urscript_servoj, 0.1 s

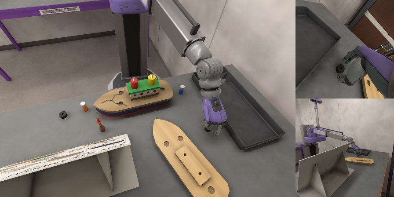R joints -16 78 257 -7 -41 12, 854 225 35, 0 0 -100, 99 13 0, 41, tips 15 20 122, 24 75 123, 6 76 123, -8 31 76, -18 32 68. Torso joints 709. Base. Camera 1102 -80 574, -61 11 -79, 17 99 1
servoj([-0.2729, 1.3617, 0.257, -0.1275, -0.7228, 0.2068])
rq_move(143)
set_thumb([0.015, 0.020, 0.122])
set_index([0.024, 0.075, 0.123])
set_middle([0.006, 0.076, 0.123])
set_ring([-0.008, 0.031, 0.076])
set_little([-0.018, 0.032, 0.068])
set_torso([0.709])
set_base([0.000, 0.000, 0.0000])

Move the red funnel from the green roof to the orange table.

servoj([-0.2442, 1.4062, 0.230, -0.0963, -0.7644, 0.1582])
rq_move(138)
set_thumb([0.015, 0.018, 0.122])
set_index([0.024, 0.077, 0.123])
set_middle([0.006, 0.077, 0.123])
set_ring([-0.008, 0.031, 0.078])
set_little([-0.018, 0.033, 0.070])
